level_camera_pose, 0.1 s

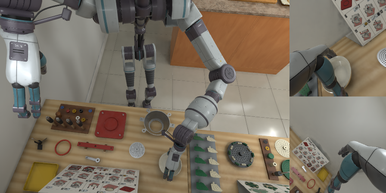R -294 427 260, -27 96 1, 9 3 -100, 119, tips 21 -14 152, 30 130 154, 6 130 155. L 173 1063 156, -1 100 1, 22 0 98, 119, tips 21 22 147, 30 -133 152, 6 -132 153. Base. Camera 1113, 3 87 50, 100 -3 0
R426607315473596501509503400119t500500500i500500500m500500500 L543766289499600501522500598119t500500500i500500500m500500500 B500500500

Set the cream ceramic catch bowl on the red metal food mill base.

Lt500493504i500499499m500507501
